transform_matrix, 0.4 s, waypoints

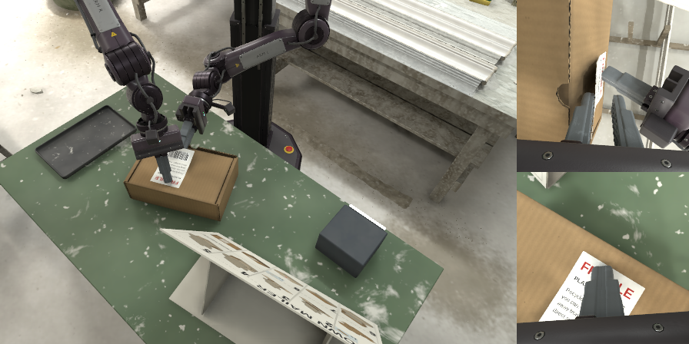R 628 -62 912, 36 23 -90, 53 -85 0, 0. L 529 -56 920, 98 -6 -21, 21 -1 98, 18. Base. Camera 1129 254 1690, -59 -10 -80, -21 98 3
right matrix: 0.764 0.534 0.363 0.628 0.482 -0.845 0.230 -0.062 0.430 -0.001 -0.903 0.912; gripper: 0.000
left matrix: 0.058 0.207 0.977 0.529 0.998 -0.013 -0.056 -0.056 0.001 0.978 -0.207 0.920; gripper: 0.018
base: 0.000 0.000 0.000

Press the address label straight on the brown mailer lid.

right matrix: 0.766 0.535 0.356 0.627 0.484 -0.845 0.228 -0.062 0.423 -0.002 -0.906 0.904
left matrix: 0.058 0.207 0.977 0.501 0.998 -0.014 -0.057 -0.055 0.002 0.978 -0.207 0.924
